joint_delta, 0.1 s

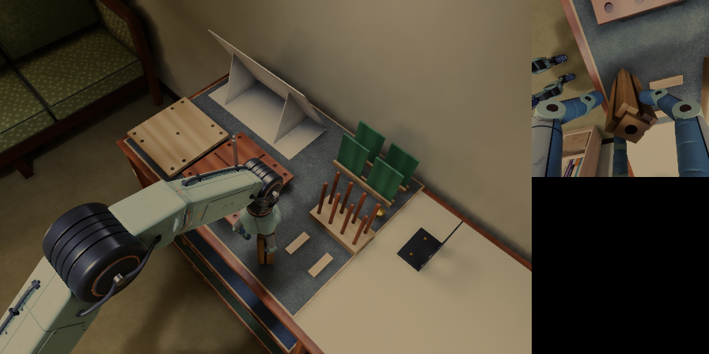R joints -2 45 75 -1 56 47, 608 24 970, 0 0 -100, 71 -70 0, 52, tips 0 -32 147, 30 17 148, -30 17 148. Torso joints 322. Base. Camera 323 -294 1876, 38 40 -83, 73 -69 0

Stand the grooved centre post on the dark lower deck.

R500500500500500500482t500501499i491495501m509495501 B500500500
